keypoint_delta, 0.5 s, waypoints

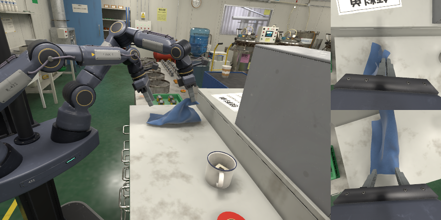R -46 349 816, 44 90 -3, -5 -1 -100, 52. L 143 312 781, 34 94 1, 7 -1 -100, 3. Camera 456, 3 43 90, 100 -6 0

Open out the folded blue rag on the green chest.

R510544518534482490524483491 L500500500500500495500500504
